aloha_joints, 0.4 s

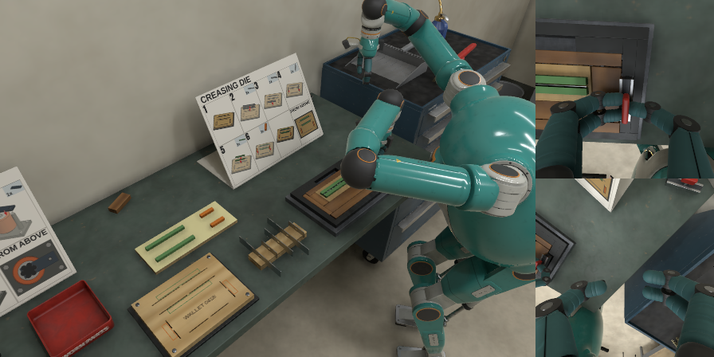R joints 116 91 -51 115 -61 113 -37, 396 -286 212, 0 0 -100, 12 -99 0, 44, tips 0 -31 130, 12 30 131, -12 30 131. L joints 121 39 -71 121 -85 90 -18, 351 -28 54, 8 -4 -100, -61 -79 -1, 2, tips 0 11 129, 12 -9 130, -12 -8 130. Torso joints 381. Base. Camera 478 1067 921, 13 -74 -66, -98 -17 -1
[2.114, 0.676, -1.232, 2.118, -1.475, 1.570, -0.313, 0.02, 0.000, 0.011, 0.129, 0.012, -0.009, 0.130, -0.012, -0.008, 0.130, 2.027, 1.592, -0.884, 2.006, -1.062, 1.964, -0.647, 0.35, 0.000, -0.031, 0.130, 0.012, 0.030, 0.131, -0.012, 0.030, 0.131, 0.381, 0.000, 0.000, 0.000]

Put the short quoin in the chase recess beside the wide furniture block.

[2.103, 0.664, -1.243, 2.097, -1.462, 1.577, -0.326, 0.00, 0.000, 0.000, 0.122, 0.012, 0.000, 0.125, -0.012, 0.001, 0.125, 2.027, 1.593, -0.884, 2.006, -1.063, 1.964, -0.648, 0.35, 0.000, -0.031, 0.130, 0.012, 0.030, 0.131, -0.012, 0.030, 0.131, 0.381, 0.000, 0.000, 0.000]
